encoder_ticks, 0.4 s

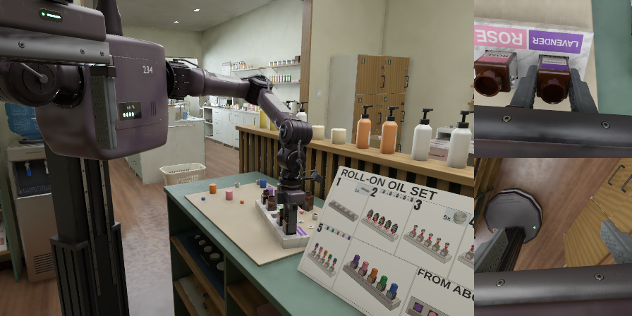R joints -5 131 15 106 -84 42 115, 402 -401 426, 0 0 -100, 0 -100 0, 110. L joints 81 55 -108 100 -66 -9 -10, 440 271 65, 0 0 -100, 60 -80 0, 34. Torso joints 859. Base. Camera 666 -571 478, -42 88 -23, 90 43 -1
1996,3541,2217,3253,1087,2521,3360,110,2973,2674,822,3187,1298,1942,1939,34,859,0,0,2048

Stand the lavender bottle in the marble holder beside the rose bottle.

1996,3541,2217,3253,1087,2521,3360,110,2970,2675,821,3184,1302,1942,1936,48,859,0,0,2048
